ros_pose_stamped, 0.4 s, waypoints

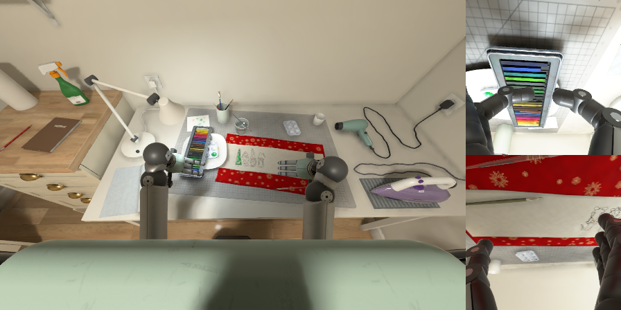R 453 -278 871, 50 1 -87, -1 100 1, 126, tips 0 -73 145, 23 72 147, 0 72 147, -23 72 147. L 471 236 843, 34 0 -94, 8 100 3, 19, tips 0 19 129, 23 -99 132, 0 -17 130, -23 -99 132. Base. Head 0 56. Camera 123 0 1462, 56 0 -83, 0 -100 0
right_pose: {position: {x: 0.4530, y: -0.2783, z: 0.8710}, orientation: {x: -0.003, y: 0.966, z: 0.004, w: 0.259}}
right_gripper: {position: 0.1261}
right_thumb: {thumb_x: 0.0000, thumb_y: -0.0735, thumb_z: 0.1450}
right_index: {index_x: 0.0230, index_y: 0.0716, index_z: 0.1470}
right_middle: {middle_x: 0.0000, middle_y: 0.0716, middle_z: 0.1470}
right_ring: {ring_x: -0.0230, ring_y: 0.0716, ring_z: 0.1470}
left_pose: {position: {x: 0.4712, y: 0.2362, z: 0.8430}, orientation: {x: 0.042, y: 0.984, z: 0.008, w: 0.170}}
left_gripper: {position: 0.0189}
left_thumb: {thumb_x: 0.0000, thumb_y: 0.0193, thumb_z: 0.1289}
left_index: {index_x: 0.0230, index_y: -0.0990, index_z: 0.1324}
left_middle: {middle_x: 0.0000, middle_y: -0.0173, middle_z: 0.1303}
left_ring: {ring_x: -0.0230, ring_y: -0.0990, ring_z: 0.1324}
base: {forward: 0.0000, left: 0.0000, turn_left: 0.000}
head: {pan: 0.001, tilt: 0.976}

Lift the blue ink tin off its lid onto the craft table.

right_pose: {position: {x: 0.4532, y: -0.2785, z: 0.8708}, orientation: {x: -0.003, y: 0.966, z: 0.004, w: 0.259}}
right_thumb: {thumb_x: 0.0000, thumb_y: -0.0735, thumb_z: 0.1449}
right_index: {index_x: 0.0230, index_y: 0.0715, index_z: 0.1471}
right_middle: {middle_x: 0.0000, middle_y: 0.0724, middle_z: 0.1468}
right_ring: {ring_x: -0.0230, ring_y: 0.0724, ring_z: 0.1468}
left_pose: {position: {x: 0.5651, y: 0.1347, z: 0.8149}, orientation: {x: 0.040, y: 0.990, z: -0.004, w: 0.138}}
left_gripper: {position: 0.0191}
left_thumb: {thumb_x: 0.0000, thumb_y: 0.0194, thumb_z: 0.1290}
left_index: {index_x: 0.0230, index_y: -0.1035, index_z: 0.1279}
left_middle: {middle_x: 0.0000, middle_y: -0.0171, middle_z: 0.1298}
left_ring: {ring_x: -0.0230, ring_y: -0.1035, ring_z: 0.1279}
base: {forward: -0.0001, left: 0.0000, turn_left: 0.000}
head: {pan: 0.003, tilt: 0.976}
